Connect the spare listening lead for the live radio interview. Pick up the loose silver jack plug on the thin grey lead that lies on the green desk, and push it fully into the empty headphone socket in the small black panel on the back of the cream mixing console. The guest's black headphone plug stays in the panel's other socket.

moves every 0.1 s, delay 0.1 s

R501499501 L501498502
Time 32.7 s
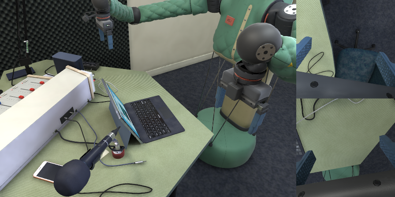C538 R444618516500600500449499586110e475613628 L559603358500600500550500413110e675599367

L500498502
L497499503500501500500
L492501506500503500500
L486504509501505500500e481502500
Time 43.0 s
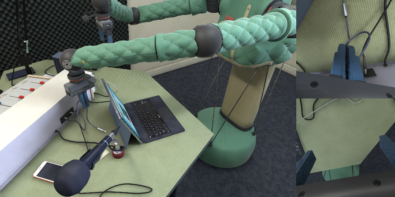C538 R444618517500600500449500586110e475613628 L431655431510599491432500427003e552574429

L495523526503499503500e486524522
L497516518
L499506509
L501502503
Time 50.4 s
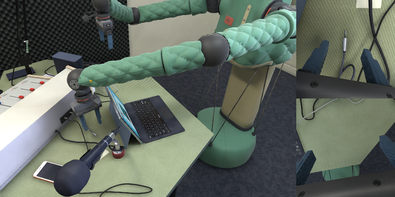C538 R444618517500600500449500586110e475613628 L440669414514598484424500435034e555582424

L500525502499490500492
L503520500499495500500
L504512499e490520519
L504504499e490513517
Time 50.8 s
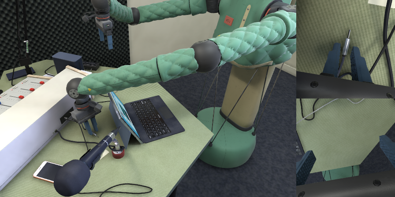C538 R444618516500600500449500586110e475613627 L439680415517597485432501427019e553588427

hold
R501499500
L502499500500500500481
hold
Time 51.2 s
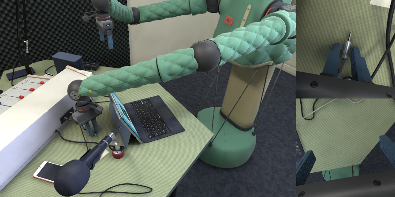C538 R444618517500600500449500586110e475613628 L440680414517597485432500427019e553588427

hold
hold
hold
hold
L501495500
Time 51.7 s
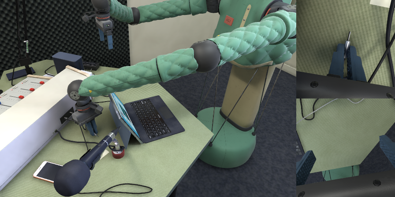C538 R444618517500600500449500586110e475613627 L439680414517597485432500427007e553588427

L500488501
L499480502
L499475503
L498474503
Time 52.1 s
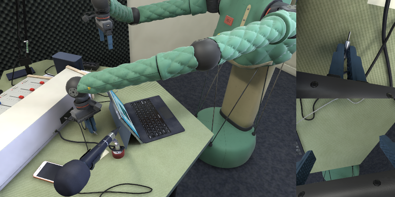C538 R444618517500600500449500586110e475613627 L439675415517597485432500427007e553586427

L499480502
L500487502
hold
L502497500
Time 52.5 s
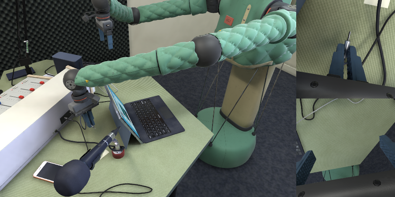C538 R444618517500600500449500586110e475613627 L437668416517597485432500427007e553582427

hold
hold
L500494501500491501500
L498490502500480501500
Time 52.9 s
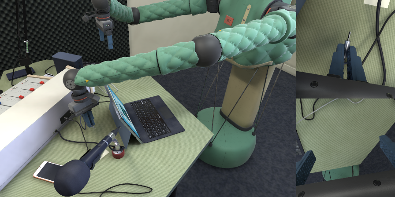C538 R444618517500600500449500586110e475613628 L437668416517598486435500424007e552582427

L496486503500469501500e479518535
L495484504500462500500e477518542
Re499502495 L495480505500456501500e475519547
L495480506500454501500
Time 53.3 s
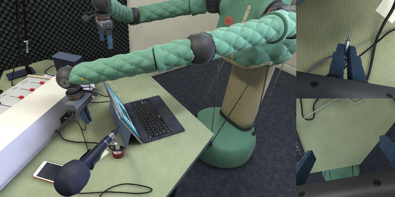C538 R444618517500600500449500586110e475614627 L434662418521598496482500402007e548584436

L497482506500454501500
L501490507500456500500
L502491508500458500500
L501494509500459500500
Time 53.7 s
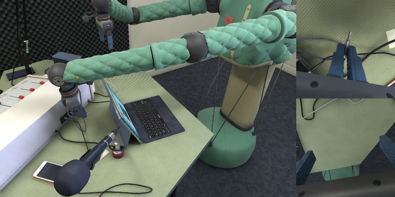C538 R444618517500600500449500586110e475613627 L431657420519598509545500411007e545586441

L500497507500460501500
L499498510500460501500
L500498508499459501500
L499500508500456500500e501505500
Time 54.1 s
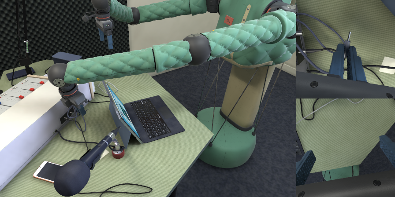C538 R444618517500600500449500586110e475613628 L428657423510598517587499451007e548586434

L498502508500454500500
L497503510500453499500
L499506510501453499500
L499509510502454498500e502509497
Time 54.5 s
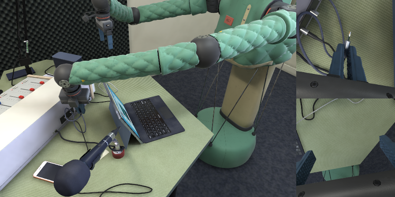C538 R444618517500600500449500586110e475613628 L426658427500598521600498508007e552583428

Re500504495 L500510509502454498500e500506500
L498510510502456498500e498508503
L497508509502459499500e496508505
L494514508501462499500e490512514
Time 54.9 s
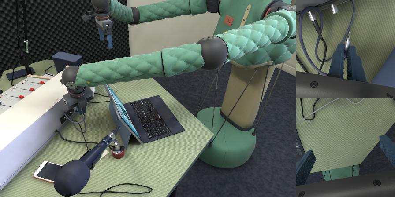C538 R444618517500600500449500586110e475613627 L425663430490597520574494567007e557582421

R501498500 L490512506500469499500
L490510505500477500500
L494507503500484501500
L499502500
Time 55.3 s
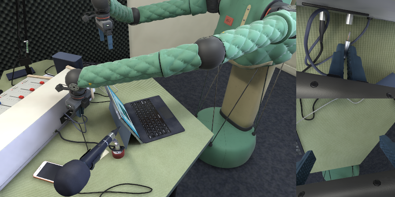C538 R444618517500600500449500586110e475614627 L421669433483597515541493591007e555583424

L502499500500498500500
hold
hold
hold
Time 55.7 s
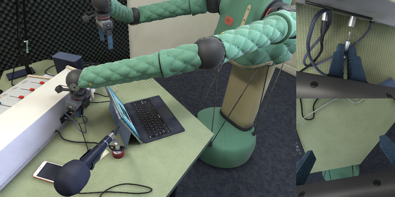C538 R444618517500600500449500586110e475614627 L421669433483597514537493592007e555583424

hold
L501498500
hold
hold
hold
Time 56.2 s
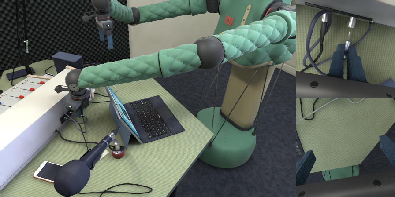C538 R444618517500600500449500586110e475614627 L420669433483597514538493592007e555583424

L499499500
L496499501
L496499502
L498499502
hold
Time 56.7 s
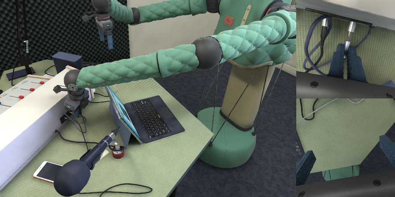C538 R444618517500600500449500586110e475614627 L419670433483597514538493592007e553584427

hold
hold
R501498500
L499499501
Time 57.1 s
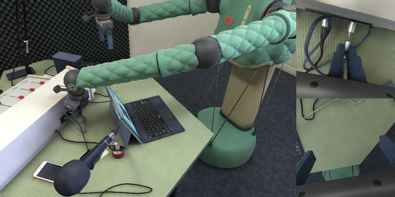C538 R444618516500600500449500586110e475614627 L419670433483598514538493592007e553585427

L499499500
L500498500
L500498501
L500497502
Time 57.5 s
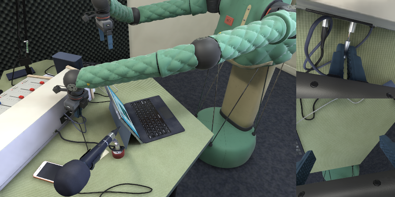C538 R444618517500600500449500586110e475614627 L419670433483598514538493592007e553585427

L501497503
R502498500 L501498503
hold
L500498503
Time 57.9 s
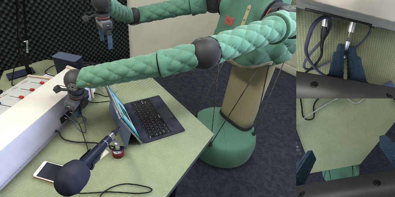C538 R444618517500600500449500586110e475614627 L419670433483598514537493593007e553584427

L500499502
hold
L500500501
L500500500
L499499500
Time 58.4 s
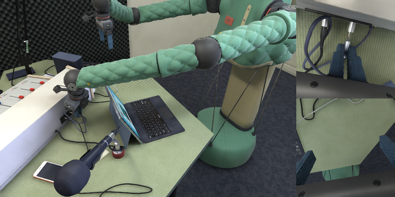C538 R444618517500600500449500586110e475614627 L419670433483598514538493592007e553585427

L499498499
L499497499
L499496499
L500495500
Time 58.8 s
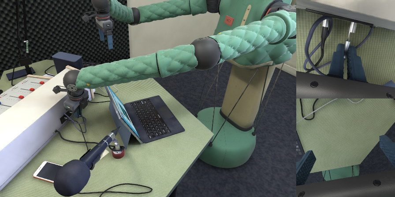C538 R444618517500600500449500586110e475614627 L418670433484598514538493592007e552585428

L500494501
L501494502
L501493503
L501494504
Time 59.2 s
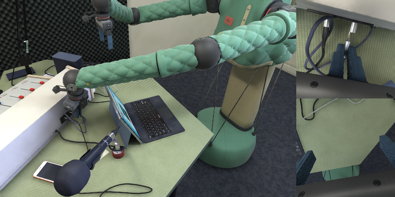C538 R444618517500600500449500586110e475614627 L418669433483598514537493592007e553584427

L501496503
L501499503
L501499503
L500500504
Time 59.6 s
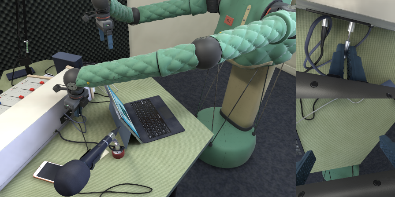C538 R444618517500600500449500586110e475614627 L419669433483598514537493593007e553584427

L500501503
L501502503
L501502503
L500501502
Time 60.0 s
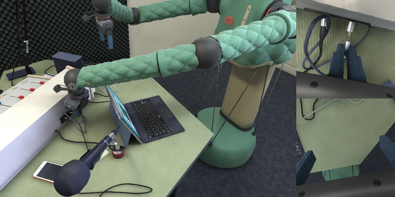C538 R444618517500600500449500586110e475614627 L419670434483598514537493592007e553585427

hold
L499500501
L499500500
hold
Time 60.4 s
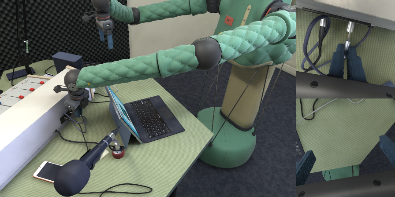C538 R444618517500600500449500586110e475614627 L419670434483598514538493592007e553585427

L499499499
L499498499
L499497498
L499496499
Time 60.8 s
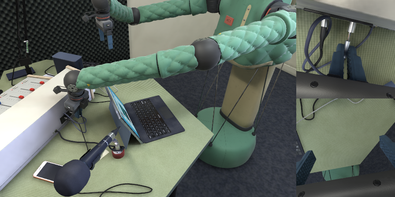C538 R444618517500600500449500586110e475614627 L419671433484598514538493592007e552586427

L499495499
L500494500
hold
L500493501
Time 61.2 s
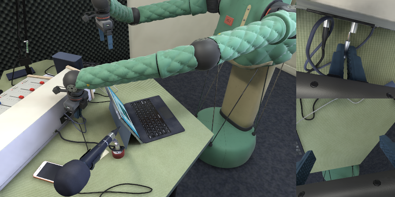C538 R444618517500600500449500586110e475614627 L418670433484598514538493592007e552586428

hold
L500494502
L500494502
L501494503
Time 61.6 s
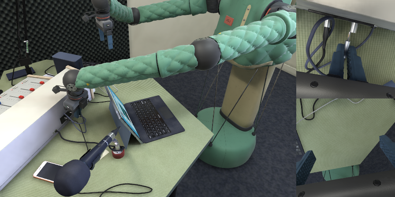C538 R444618517500600500449500586110e475614627 L418670433484598514537493593007e553585427

L501495504
hold
L500496503
L500497503
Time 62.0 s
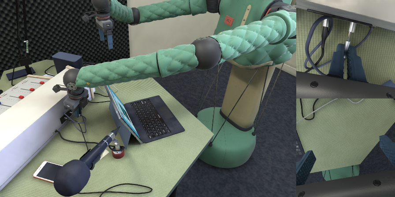C538 R444618517500600500449500586110e475614627 L418669433483598514537493593007e553585427

L501498504
L501499504
hold
L501499504
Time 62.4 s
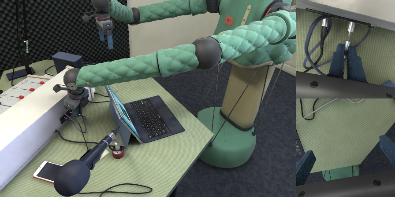C538 R444618517500600500449500586110e475614627 L419669434483598514537493593007e553585427

L500500504
L500501503
L500501503
L500501503
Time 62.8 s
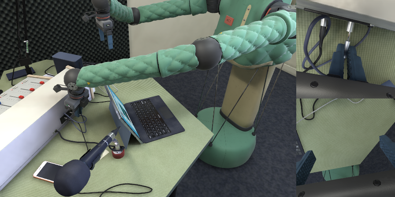C538 R444618517500600500449500586110e475614627 L419669434483598514537493593007e553585427

L500501502
L500501501
L499501500
L499499500
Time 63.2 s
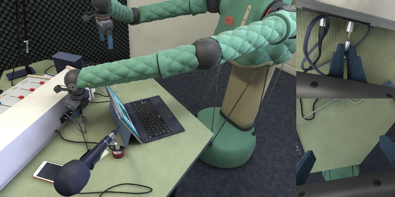C538 R444618517500600500449500586110e475614627 L419670434483598514538493592007e553586427

L499498499
L499497498
L499496498
L499495499
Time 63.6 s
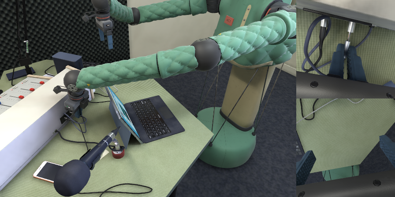C538 R444618517500600500449500586110e475614627 L419670433484598514538493592007e553586427

L499494500
L500493501
hold
L500495502499500502500
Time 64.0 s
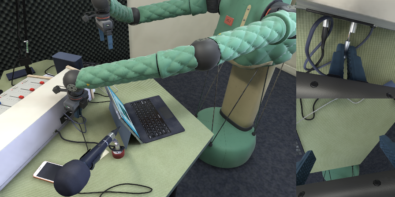C538 R444618517500600500449500586110e475614627 L418670433484598514538493592007e553586427

hold
L501496502501500501500
L501496503503500500500
L501497503503500500500
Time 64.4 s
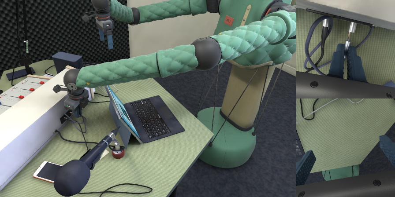C538 R444618517500600500449500586110e475614627 L419669433483598513537494593007e553585427

L500498502500500501500
L500499501498500502500
L500499501498500502500
L500499502500500501500
